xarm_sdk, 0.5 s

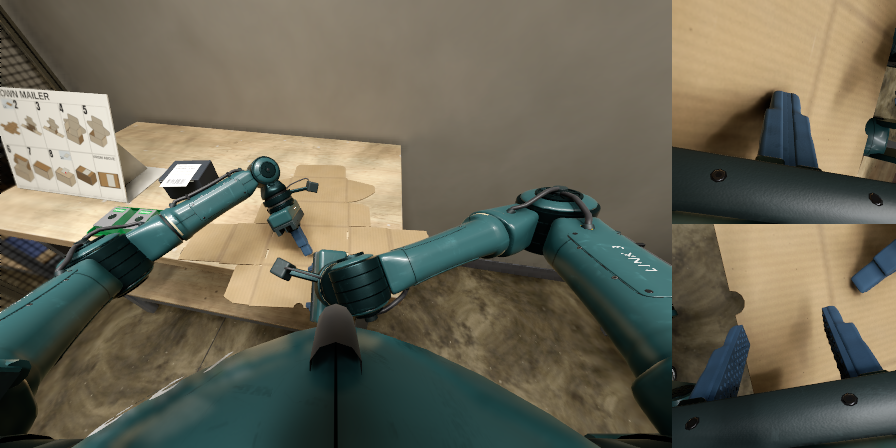R 326 46 50, 42 36 -84, 90 -3 44, 60. L 443 72 18, -43 -43 -79, -88 1 48, 0. Base. Head 0 47. Camera 109 0 469, 68 0 -73, 0 -100 0
right.set_servo_cartesian([326.1, 46.3, 50.4, 152.4, -19.4, 98.2])
right.set_gripper_position(464)
left.set_servo_cartesian([442.8, 72.2, 17.7, 149.0, -22.7, -77.8])
left.set_gripper_position(0)
base.move(0.0, 0.0, 0.0)
head.move(0.0, 46.9)

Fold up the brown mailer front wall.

right.set_servo_cartesian([321.3, 47.1, 34.1, 152.5, -19.4, 97.6])
left.set_servo_cartesian([477.0, 89.0, 26.1, 148.3, -21.7, -78.2])
head.move(0.0, 46.8)
